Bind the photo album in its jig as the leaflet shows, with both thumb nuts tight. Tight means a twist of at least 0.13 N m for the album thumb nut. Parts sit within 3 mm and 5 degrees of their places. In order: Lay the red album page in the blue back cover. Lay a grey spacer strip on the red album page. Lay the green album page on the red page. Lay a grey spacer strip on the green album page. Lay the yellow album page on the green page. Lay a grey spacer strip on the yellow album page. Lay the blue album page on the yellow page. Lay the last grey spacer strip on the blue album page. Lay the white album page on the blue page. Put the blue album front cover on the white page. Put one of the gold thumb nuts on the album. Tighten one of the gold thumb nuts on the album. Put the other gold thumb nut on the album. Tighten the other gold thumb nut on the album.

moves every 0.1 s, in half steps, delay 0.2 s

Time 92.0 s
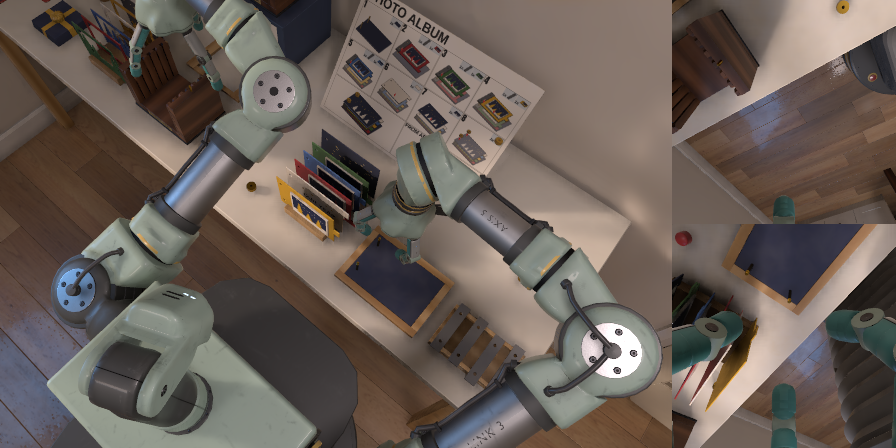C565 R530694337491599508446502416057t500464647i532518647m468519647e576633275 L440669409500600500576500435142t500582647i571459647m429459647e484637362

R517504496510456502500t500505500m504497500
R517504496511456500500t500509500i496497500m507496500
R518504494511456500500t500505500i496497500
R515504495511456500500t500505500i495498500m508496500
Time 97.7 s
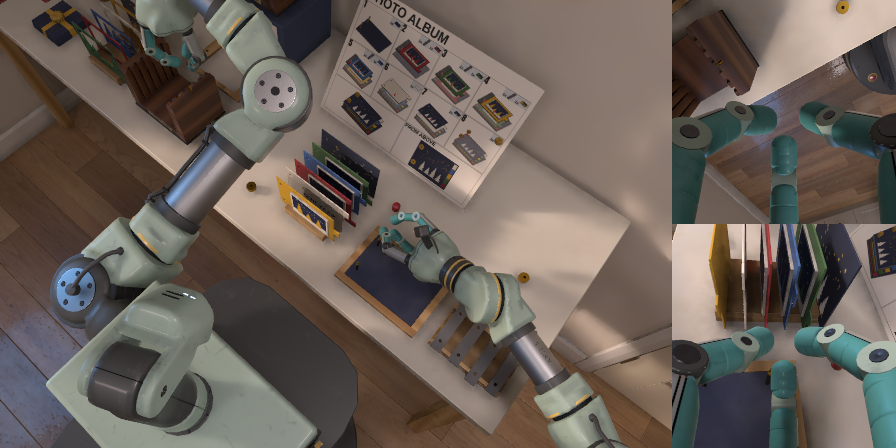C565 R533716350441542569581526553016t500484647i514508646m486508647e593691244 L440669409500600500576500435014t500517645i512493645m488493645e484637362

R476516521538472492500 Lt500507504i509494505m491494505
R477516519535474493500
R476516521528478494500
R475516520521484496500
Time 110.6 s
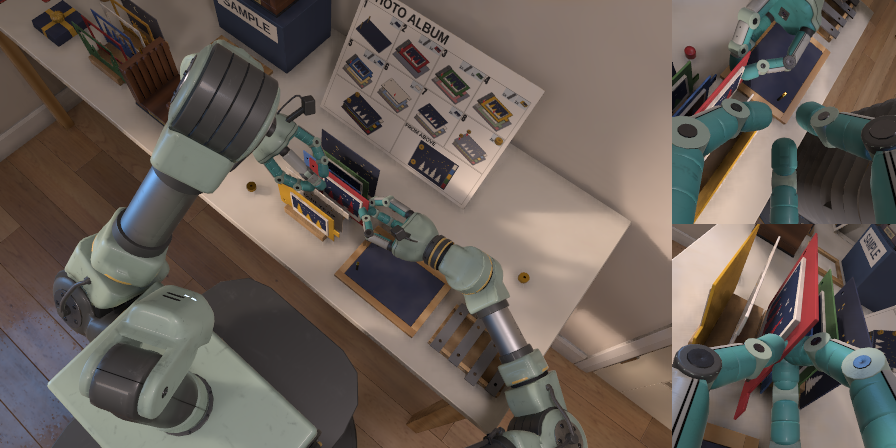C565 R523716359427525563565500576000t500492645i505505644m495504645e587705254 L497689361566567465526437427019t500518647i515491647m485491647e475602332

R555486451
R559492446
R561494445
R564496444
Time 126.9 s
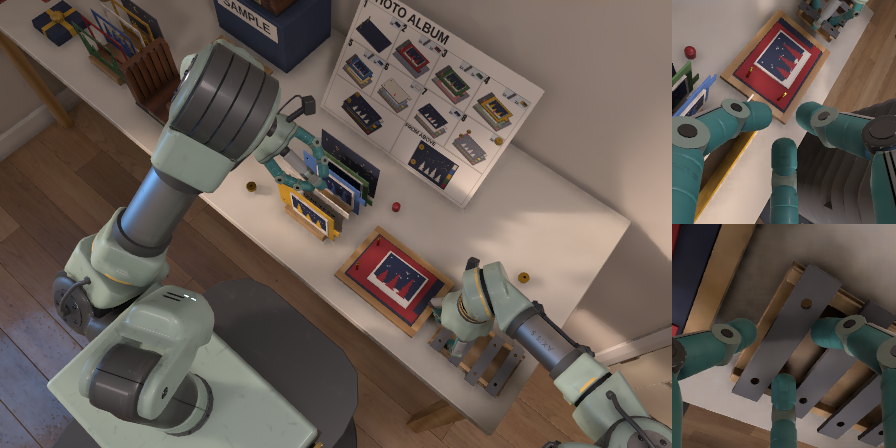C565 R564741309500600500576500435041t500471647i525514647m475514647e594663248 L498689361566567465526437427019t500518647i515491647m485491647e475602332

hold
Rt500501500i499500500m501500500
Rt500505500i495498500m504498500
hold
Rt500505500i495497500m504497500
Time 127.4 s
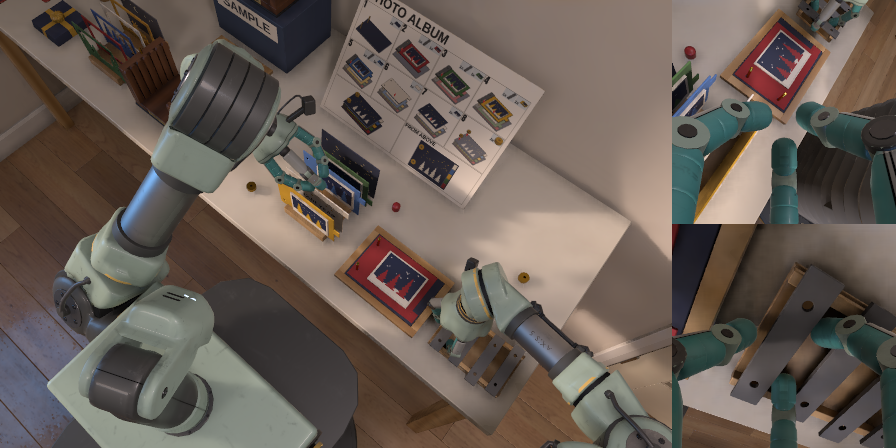C565 R564742309500600500576500435039t500473647i524514647m476514647e594663248 L498689361566567465526437427019t500518647i515491647m485491647e475602332

Rt500505500i496497500m504497500
Rt500501500i495497500m505497500
Ri495496500m500500499
Rt500500499i494496499m499500499
Ri494496499
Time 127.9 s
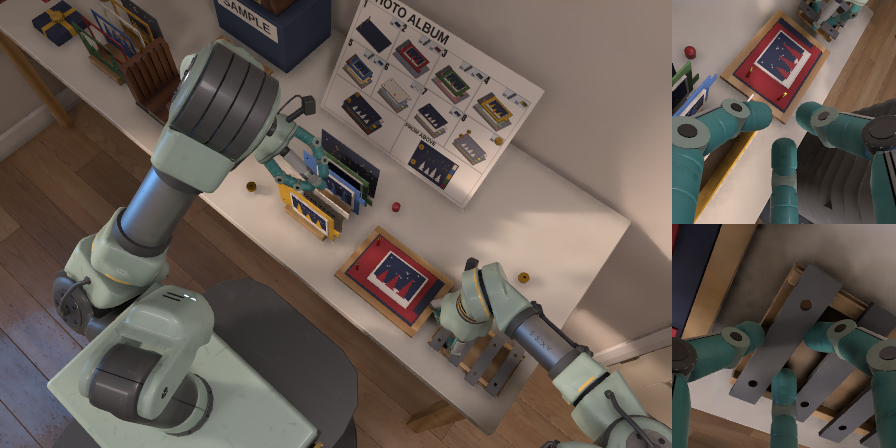C565 R564742309500600500576500435030t500476647i519512648m480512647e594663248 L498689361566567465526437427019t500518647i515491647m485491647e475602332

Rt500502499i498498499m500499500
Rt500507498i495496497m506496498
Rt500511496i491493494m511494495
Rt500513495i487491492m513492494
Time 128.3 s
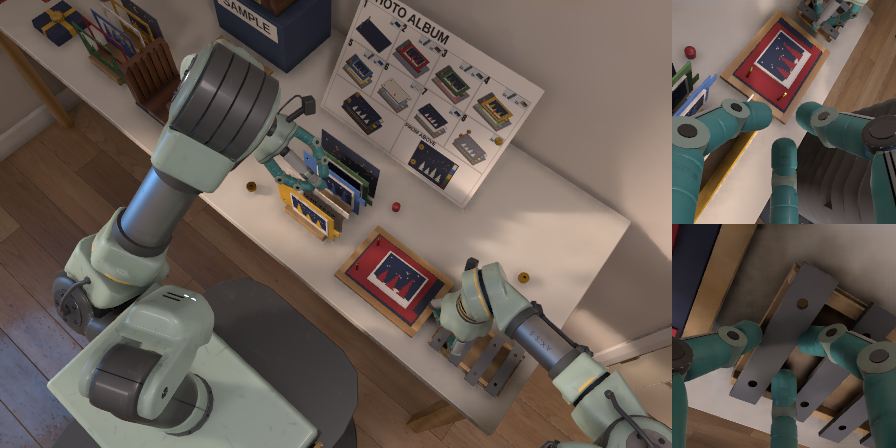C565 R564742309500600500576500435028t500475647i515510647m479512646e594663248 L498689361566567465526437427019t500518647i515491647m485491647e475602332

Rm510493495
Rt500513495i492490495m505494498
R498494499t500512495i495490496m502495499
R498486499i496489496m502494498
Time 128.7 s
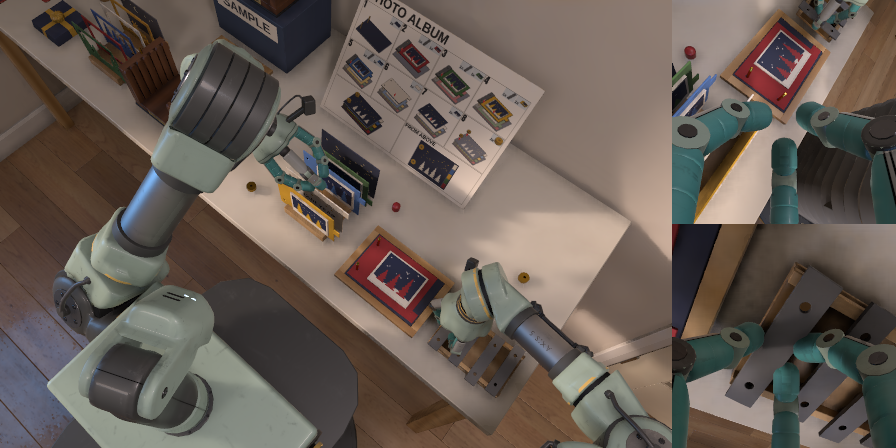C565 R564742309500600500576500435018t500477647i509509644m487509643e594663248 L498689361566567465526437427019t500518647i515491647m485491647e475602332

R498474499
R497464501
R494456504i497488496m502493498
R485450511
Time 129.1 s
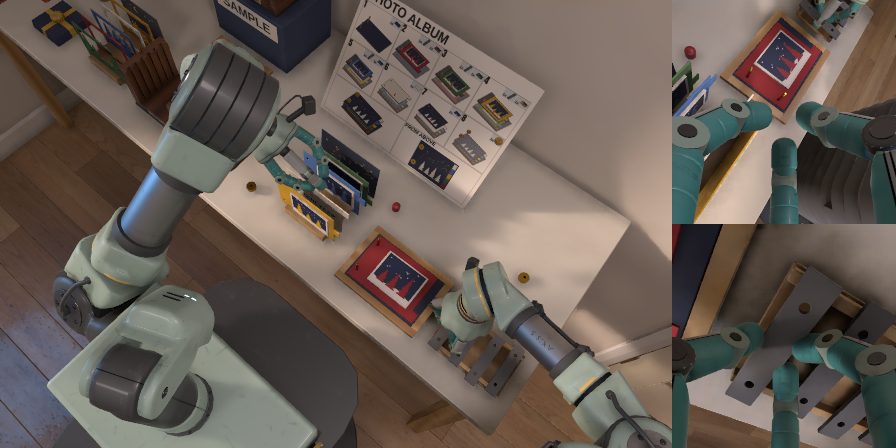C565 R564740309500600500576500435019t500477647i510509645m487509644e594661248 L498689361566567465526437427019t500518647i515491647m485491647e475602332

R474450522
R463460532
R455472540502498501500i498489497m501494499e485482552
R449484546
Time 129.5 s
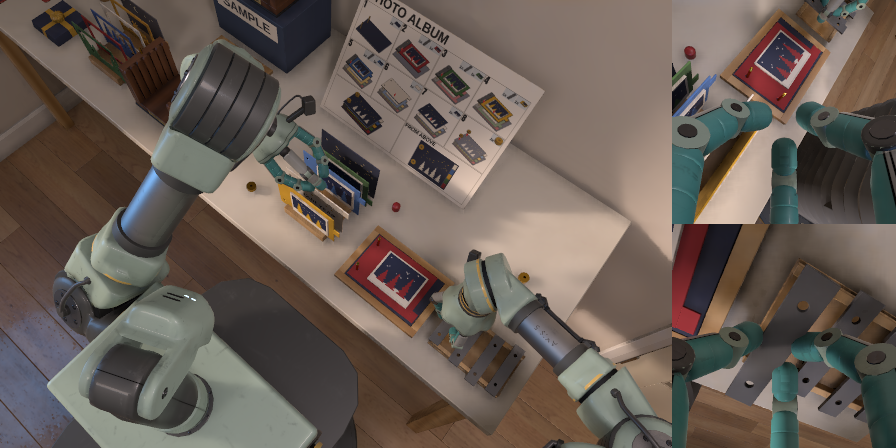C565 R562733311500600501576500435019t500476647i510508645m487509644e593657251 L498689360566567465526437427019t500518647i515491647m485491647e475602332

R442488552503498503500t500514494m500493498
R437490559
R432490561503498503500
R429492564504498502500
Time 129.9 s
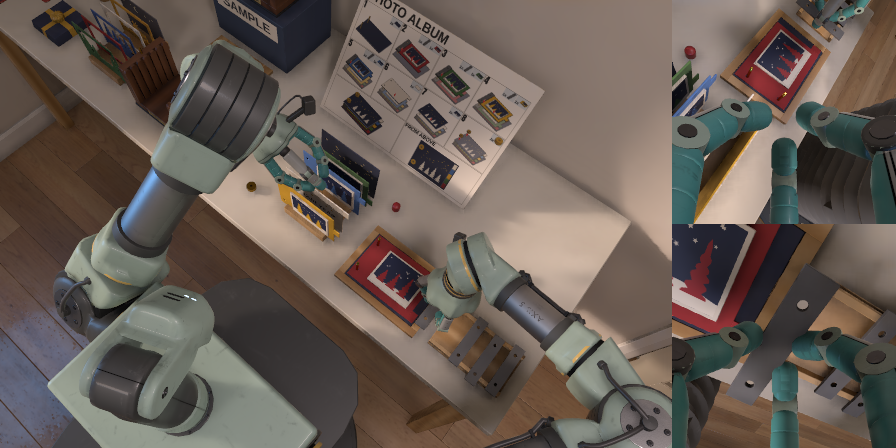C565 R554730318499600501576501435019t500476647i511508645m487509644e590656261 L498689361566567465526437427019t500518647i515491647m485491647e475602332

R427492563504498502500m499492499
R428494566504498502500
R429496564504498502500
R431496563504498502500
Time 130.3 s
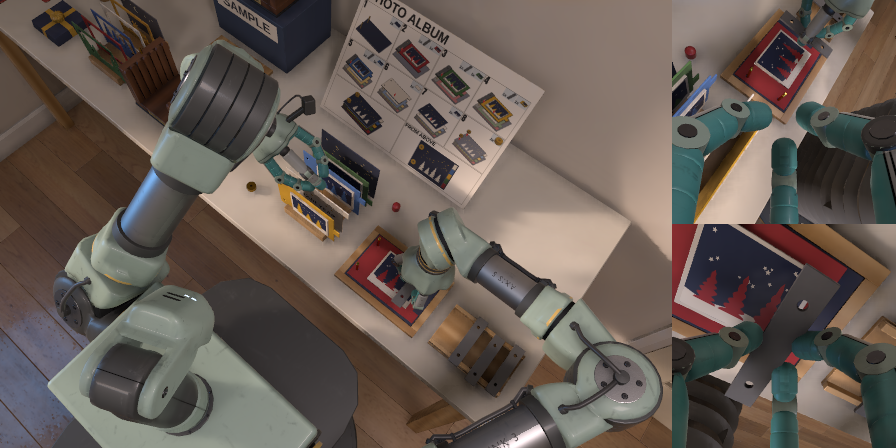C565 R543729329498600503577503436020t500476647i511508645m486508644e585656274 L497689361566567465526437427019t500518647i515491647m485491647e475602331

R435498558504498502500
R440502556504498502500
R447506550
R459508537
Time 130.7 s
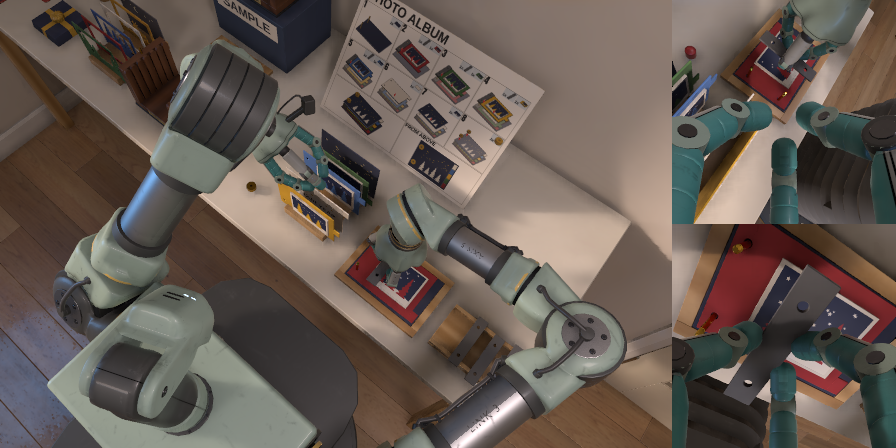C565 R532729339497600504578505437020t500476647i511508645m485508644e578657286 L497689361566567465526437427019t500518647i515491647m485491647e475602331

R473508524502500501500
R485506511
hold
hold
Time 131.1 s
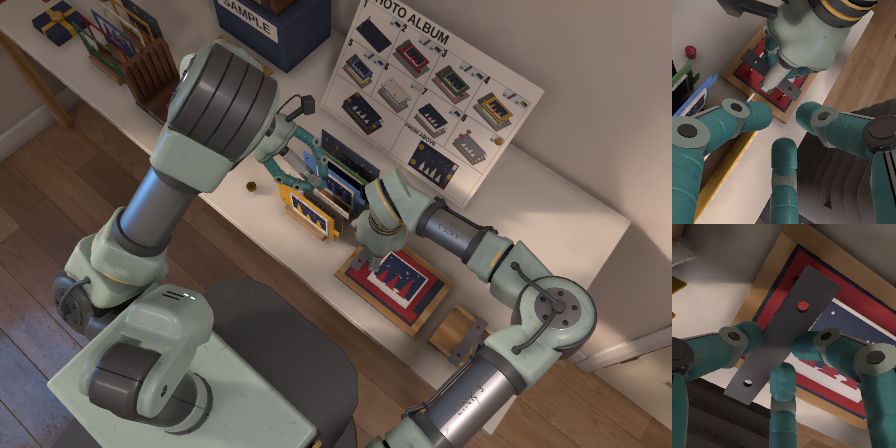C565 R525730345497600505578505437020t500476647i511508645m485508644e573658291 L497689361566567465526437427019t500518647i515491647m485491647e475602331

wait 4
R500498496
hold
hold
hold
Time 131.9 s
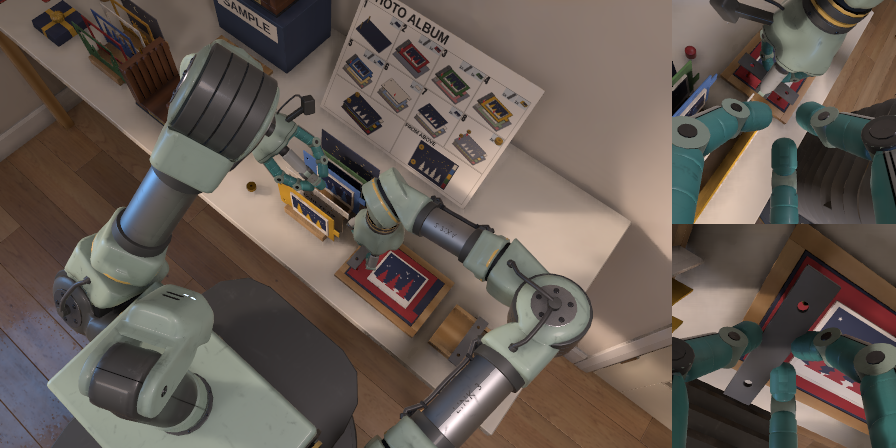C565 R525731346497600505578506437020t500476647i511508645m485508644e574659292 L497689361566567465526437427019t500518647i515491647m485491647e475602332

hold
R501500498501500503500
R503502497502500505500
R503504497501500507500
R504504495501498509500
R502504496503498510500
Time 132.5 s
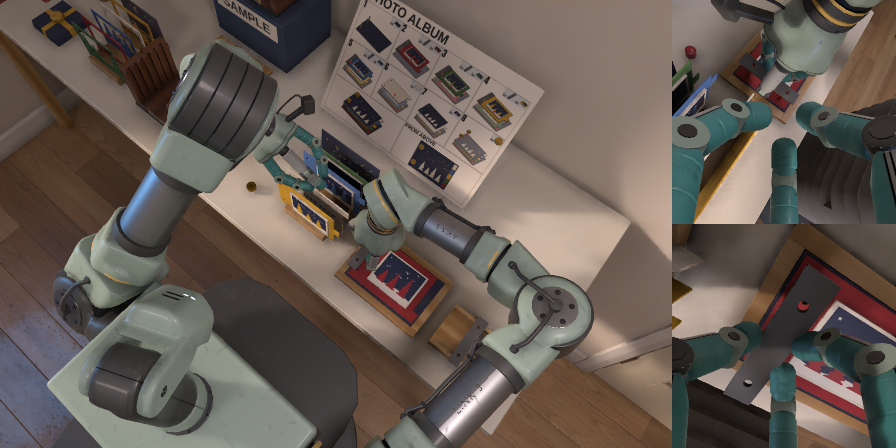C565 R525731345495600506578507437020t500476647i511508645m485508644e575660290 L497689361566567465526437427019t500518647i515491647m485491647e475602332

R502504496503498510500
hold
hold
hold
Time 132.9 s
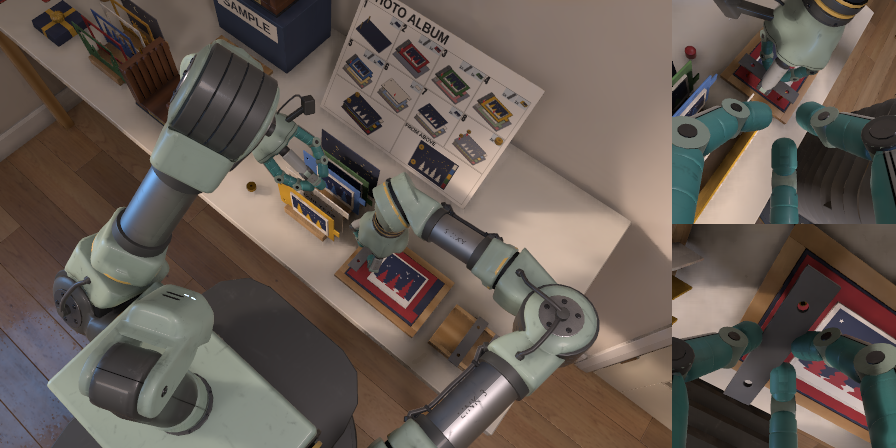C565 R526732345490599507578512438020t500476647i511508645m485508644e577662288 L497689361566567465526437427019t500518647i515491647m485491647e475602332

hold
R498500499501502498500
hold
R498502499503502499500
R498504499503500499500
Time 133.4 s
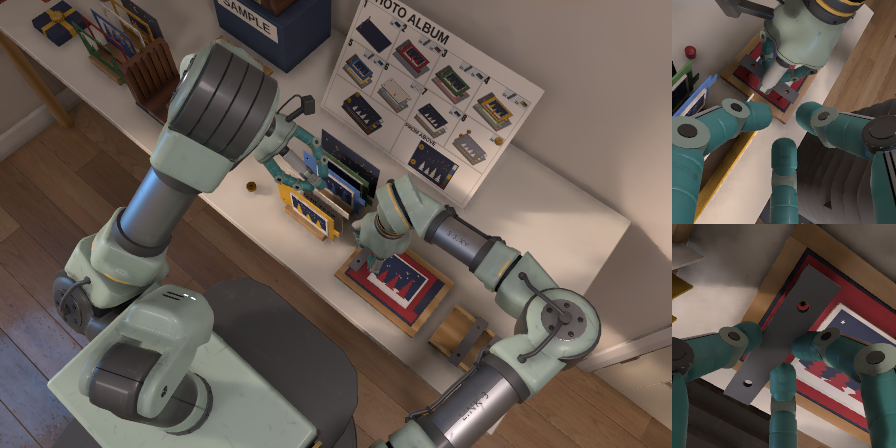C565 R526733345489599507577513438020t500476647i511508645m485508644e577663288 L497689361566567465526437427019t500518647i515491647m485491647e475602331

R499506497
R499508497
R499510497
R499512497
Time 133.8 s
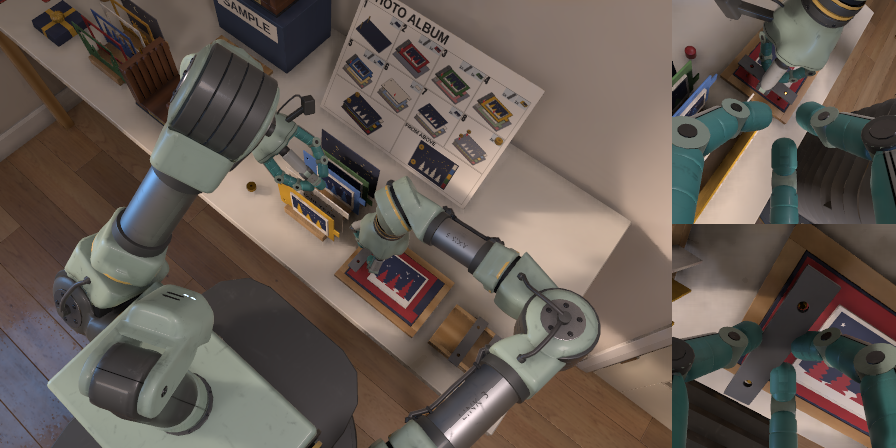C565 R526734345490599508577513438020t500476647i511508645m485508644e577663288 L497689361566567465526437427019t500518647i515491647m485491647e475602332

R499512497
R499512497
R499512497
R498514499
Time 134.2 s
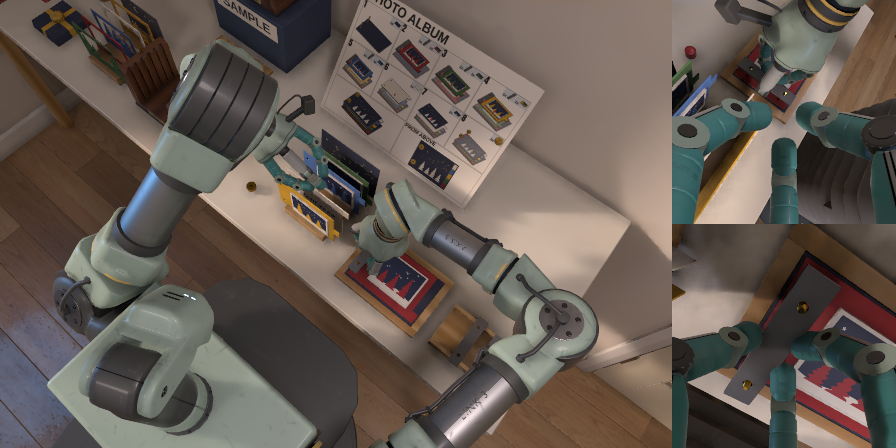C565 R526736345490599508577513438020t500476647i511508645m485508644e577665288 L497689361566567465526437427019t500518647i515491647m485491647e475602332

R498512499
R498510499
hold
R499502497
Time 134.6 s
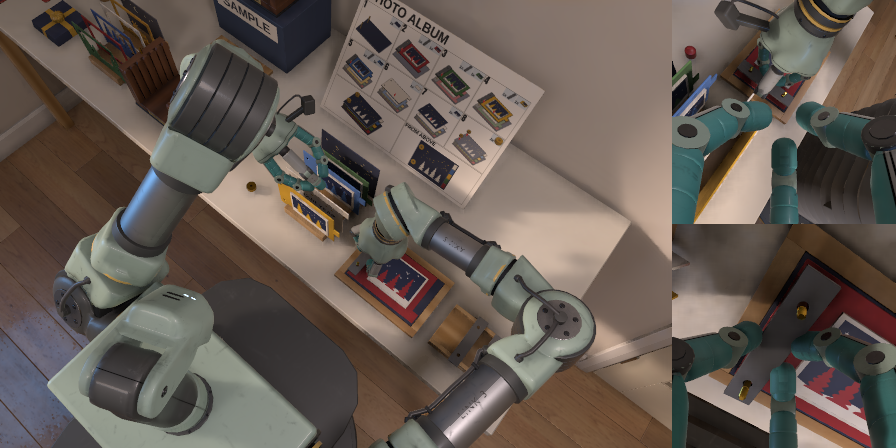C565 R526738345490599508577513438020t500476647i511508645m485508644e577666289 L497689361566567465526437427019t500518647i515491647m485491647e475602332

hold
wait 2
Rt500511496i498495498m501496499
Rt500503499i500498500m500499500
Rt500499500i501500500m499500500
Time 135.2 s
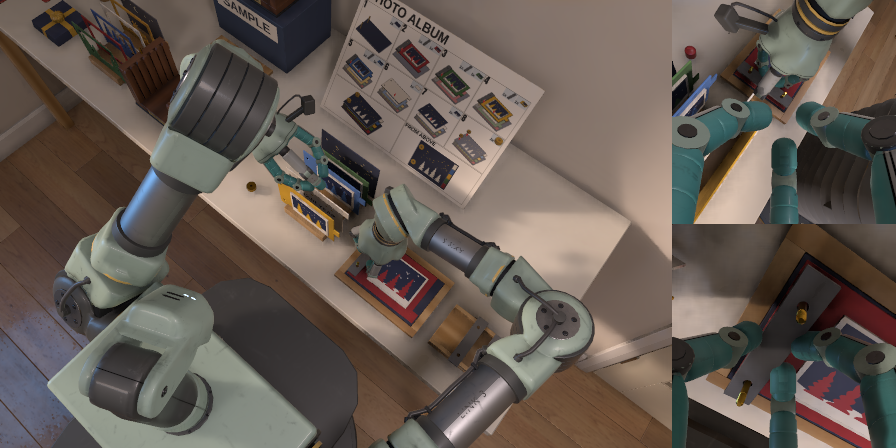C565 R526739345490599508577513438020t500476647i511508645m485508644e577667289 L497689361566567465526437427019t500518647i515491647m485491647e475602332

Rt500498500i503500500m498501500
Rt500497500i504501500m496501500
Rt500496499i506502500m495502500
Rt500495499i512505501m493504501
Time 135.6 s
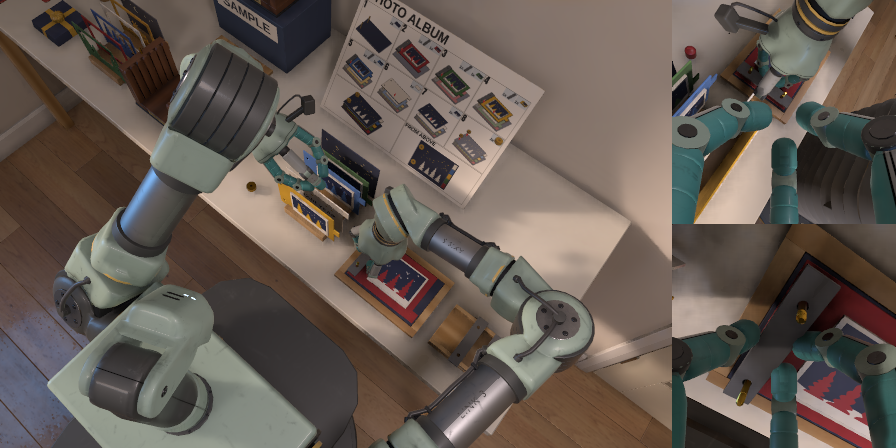C565 R526739345490599508577513438023t500473647i512509645m485509645e577667289 L497689361566567465526437427019t500518647i515491647m485491647e475602332

Rt500499500m494504502
Rt500502500
Rm497502501
R498494499
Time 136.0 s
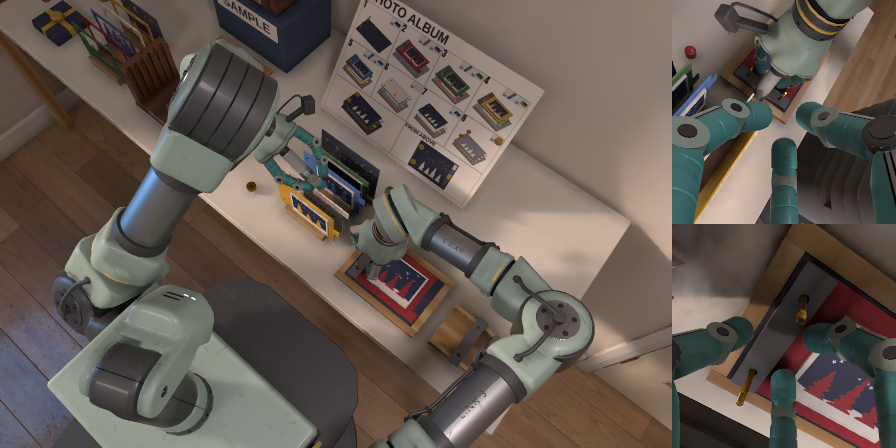C565 R526739345490599508577513438038t500469647i522513646m478512646e577667289 L497689361566567465526437427019t500518647i515491647m485491647e475602332

R499484497
R499470497
R499452497
R499442497
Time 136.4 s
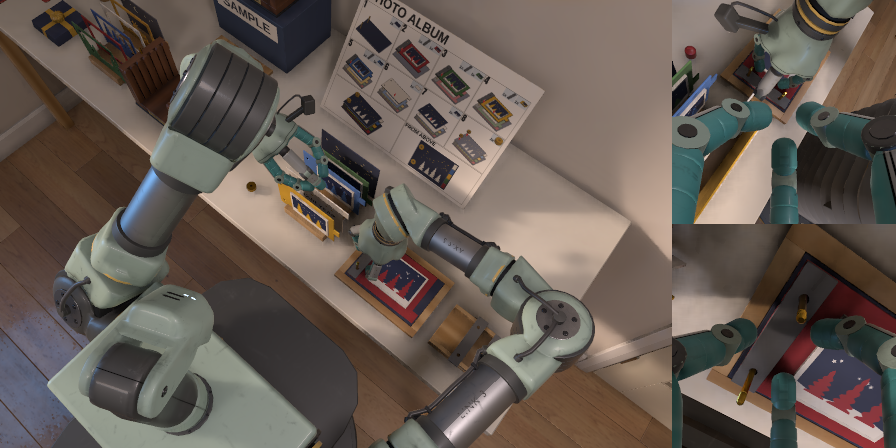C565 R526738345490599508577513438040t500472647i524514646m476514646e577666288 L497689361566567465526437427019t500518647i515491647m485491647e475602332

R499452497
hold
hold
hold
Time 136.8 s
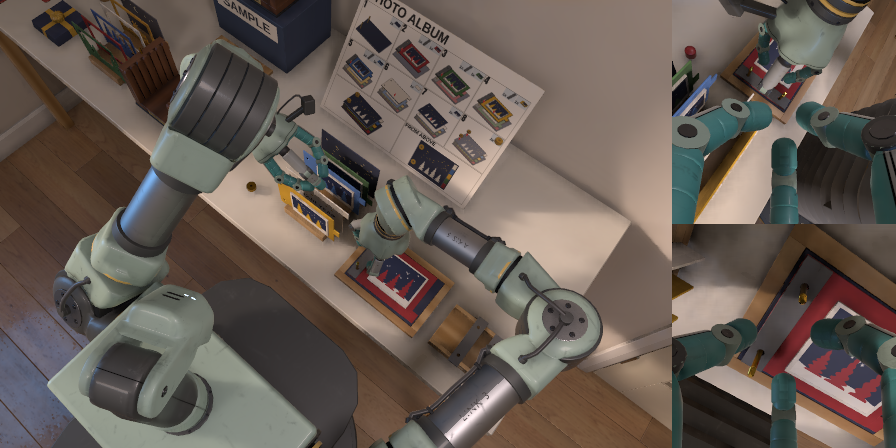C565 R526730345490599508577513438040t500472647i524514646m476514646e577661288 L497689361566567465526437427019t500518647i515491647m485491647e475602331

R501496498502498501500t500501500
R502486496511490500500t500502499i498499499m502499499
R504476495522482500500t500505498i494496498m507496498
R506468496530474500500t500501500i500500501m501500500
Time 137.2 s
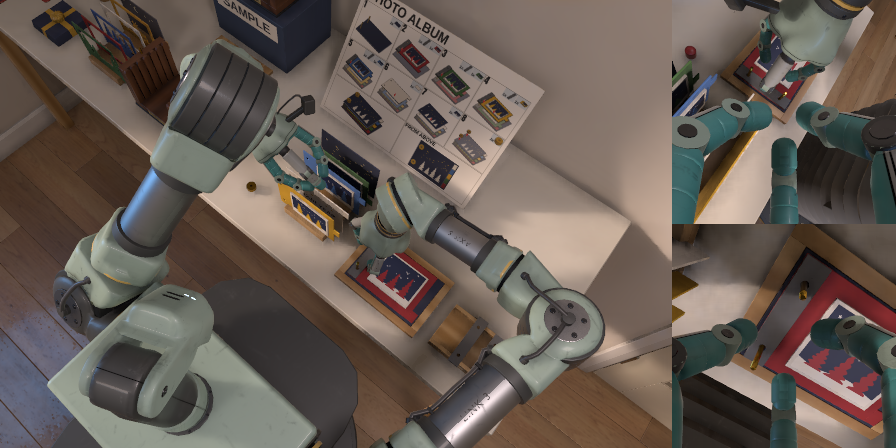C565 R526730345490599509578514439039t500473646i524514646m476514646e577661287 L497689361566567465526437427019t500518647i515491647m485491647e475602332

R508468497535470499500t500503499i497498499m503498499
R511470500535470499500t500500501i500500501m500500501
R512472503535470499500t500503501i497498501m502499501
R512474507535470499500m502499501
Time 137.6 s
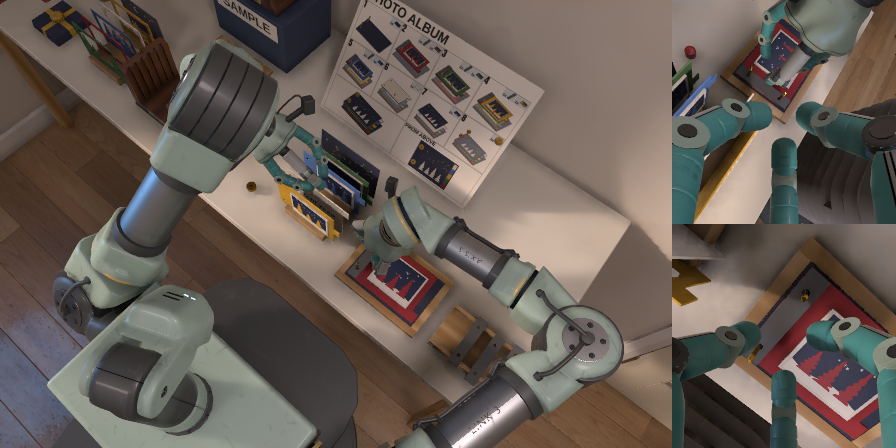C565 R527725345487596525586523455032t500476645i521512645m479512645e582660280 L497689361566567465526437427019t500518647i515491647m485491647e475602332

R511476509535468499500t500504501i497498501m503498501
R510478513534470501500t500505500i495497500m504498500
R512480513536470502500t500505500i495497500m504498500
R511482515536470502500t500506500i495497500m505497500
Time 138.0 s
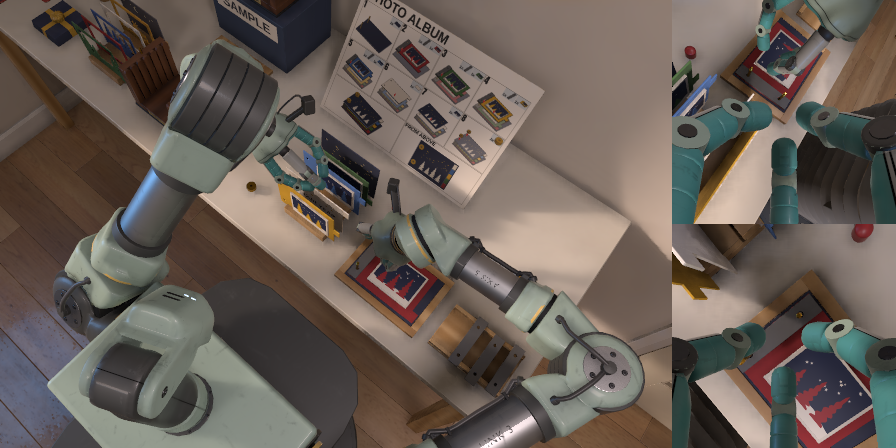C565 R529721347482590540592529476025t500479647i518510647m482510647e587662272 L497689361566567465526437427019t500518647i515491647m485491647e475602332

R512484518537468500500t500502499i498499499m502499499
R511486522535470499500t500505498i493496497m507496497
R510488523535470499500t500502499i497499499m502499499
R510490523534470501500t500505498i493496497m506497497
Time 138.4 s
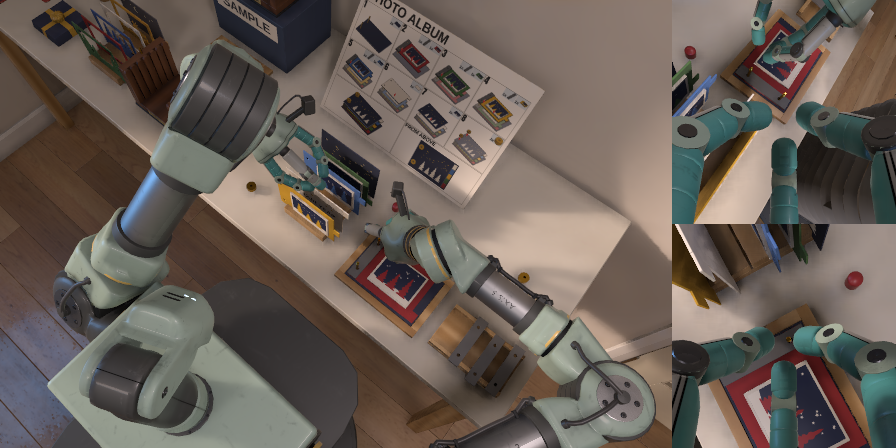C565 R531718351473580554595532499015t500484646i513507646m486508646e590668264 L497689361566567465526437427019t500518647i515491647m485491647e475602332

R509490525537470500500t500508497i491495495m509495496
R509492525536468502500t500509496i489494493m511494494
R506494526537468500500t500497502i503502502m497502502
R508496529534470501500t500494503i507504504m494504504
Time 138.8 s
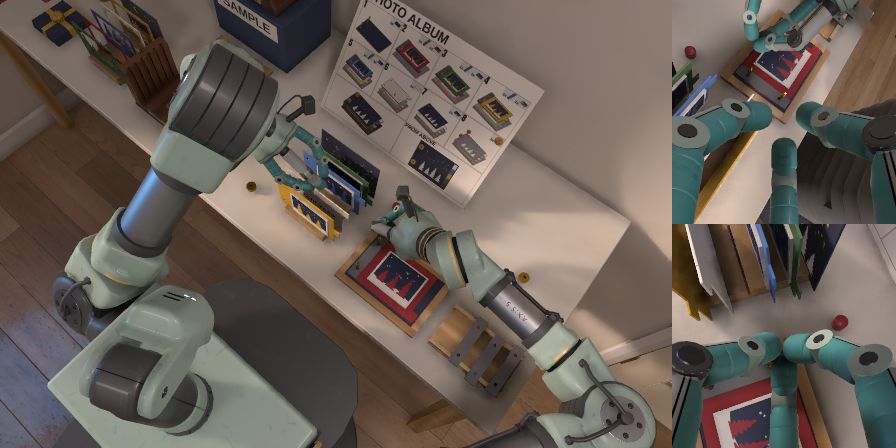C565 R532717355463569563593531521000t500491643i506503643m493504643e592674259 L497689361566567465526437427019t500518647i515491647m485491647e475602332

R505498530535470499500
R503500529534470501500
R501502529537470500500
R499502530537470500500
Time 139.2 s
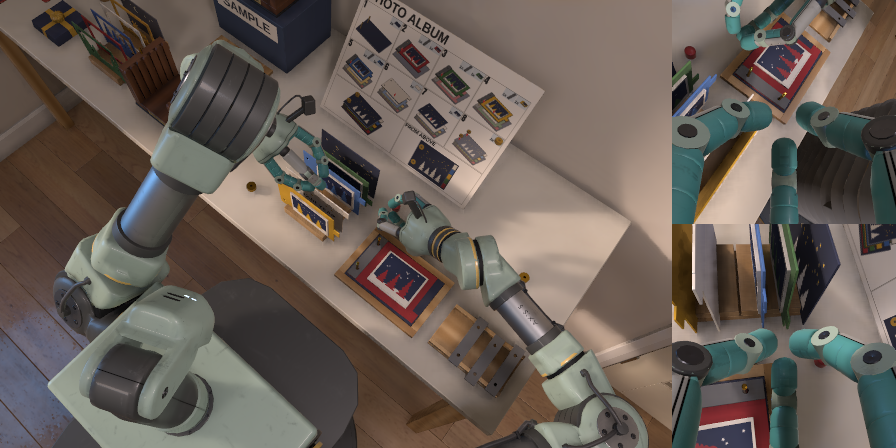C565 R533716360451556567587525542012t500486646i512507646m488507646e592681257 L497689361566567465526437427019t500518647i515491647m485491647e475602332

R497504529537470500500
R494504530537470500500
R493506527537470500500
R490506529537468500500
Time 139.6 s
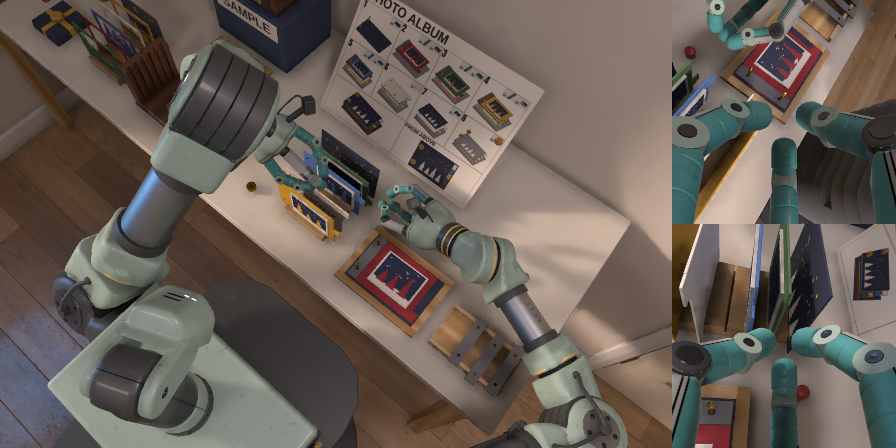C565 R533717365440542568578515560013t500486646i513507647m488507647e590692258 L497689361566567465526437427019t500518647i515491647m485491647e475602331

R488508525535470499500
R484508524528478501500
R481508520517486501500
R483504515509494499500
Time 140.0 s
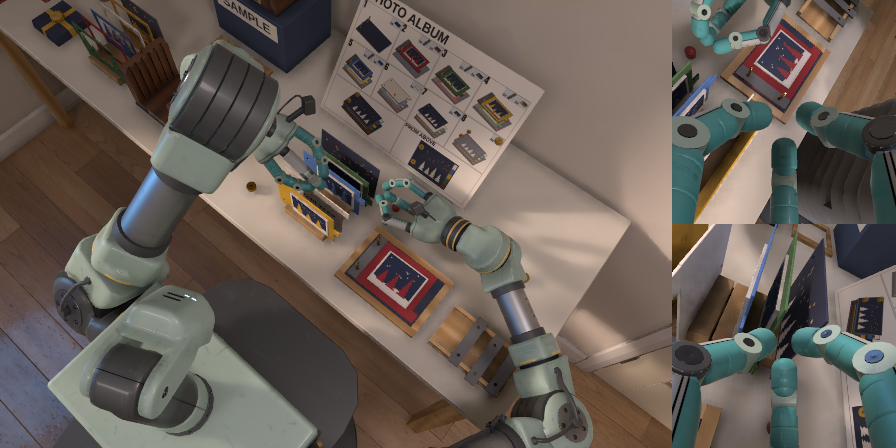C565 R531718369429530564567503574013t500486646i513507647m488507647e585704262 L497689361566567465526437427019t500518647i515491647m485491647e475602331

hold
hold
hold
hold
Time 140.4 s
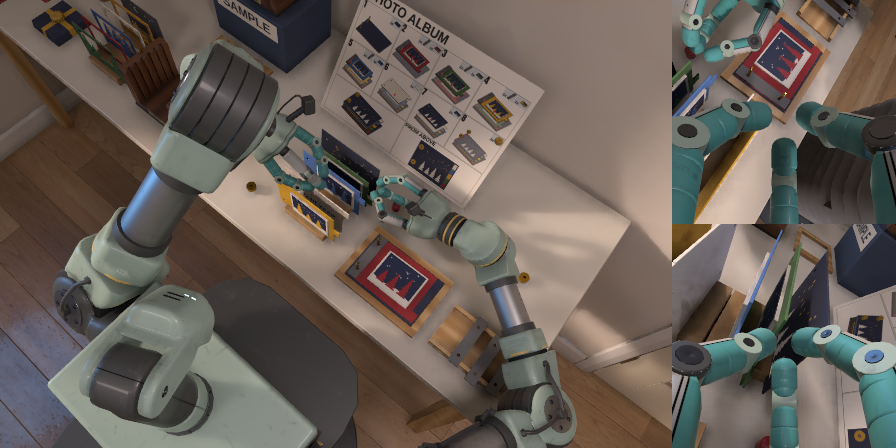C565 R530719371427527563565500576013t500486646i513507647m488507647e583706265 L497689361566567465526437427019t500518647i515491647m485491647e475602331

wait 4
R496498500
R492500503
R487500505
R486502507
R486502507
R486502507
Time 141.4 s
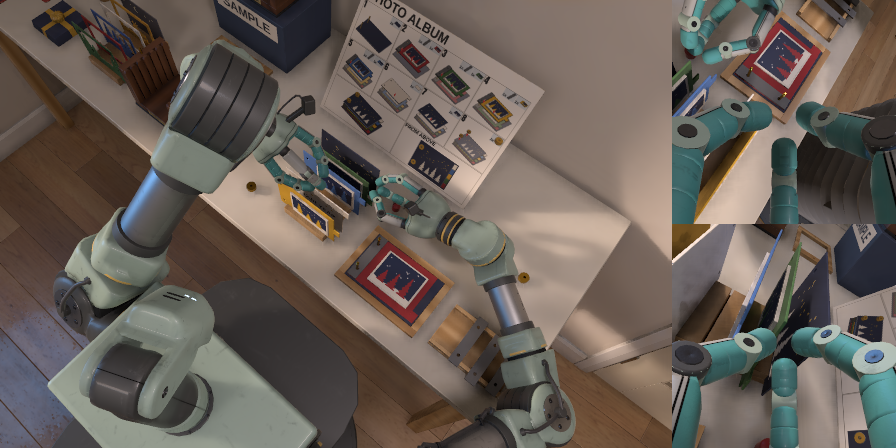C565 R529719372427527563565500576013t500486646i513507647m488507647e582707266 L497689361566567465526437427019t500518647i515491647m485491647e475602332

R486502507
R488500508
R490500509
R491500507
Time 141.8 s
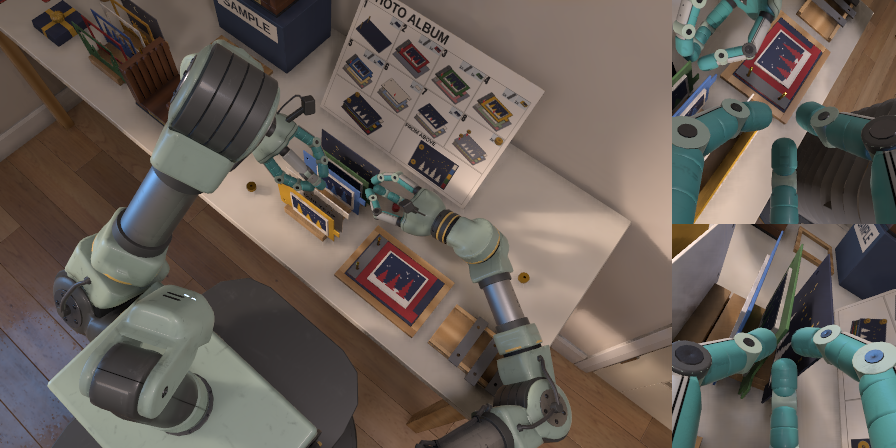C565 R527720373427527563565500576013t500486646i513507647m488507647e582707267 L497689361566567465526437427019t500518647i515491647m485491647e475602332

R491500507
R491500507
R491502507
R491502507
